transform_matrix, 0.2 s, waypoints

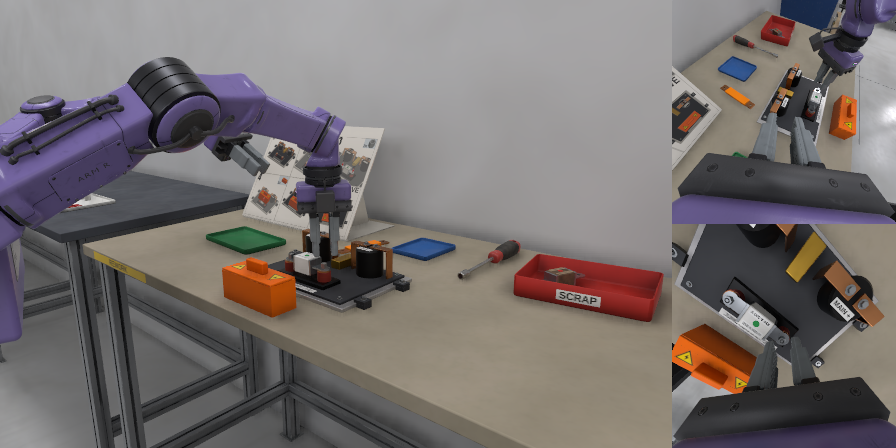R 619 -72 86, 1 1 -100, 93 -37 0, 22. L 596 193 206, 44 -69 -58, -84 -53 0, 22. Base. Camera 184 -936 381, 45 85 -25, 88 -47 -2
right matrix: 0.373 0.928 0.008 0.619 0.928 -0.373 0.014 -0.072 0.016 0.003 -1.000 0.086; gripper: 0.022
left matrix: 0.310 -0.845 0.436 0.596 -0.486 -0.535 -0.691 0.193 0.817 0.003 -0.577 0.206; gripper: 0.022
base: 0.000 0.000 0.000

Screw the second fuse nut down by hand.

right matrix: 0.408 0.910 0.068 0.630 0.898 -0.414 0.149 -0.102 0.164 0.000 -0.987 0.118
left matrix: 0.310 -0.845 0.436 0.595 -0.486 -0.535 -0.691 0.193 0.817 0.002 -0.577 0.206
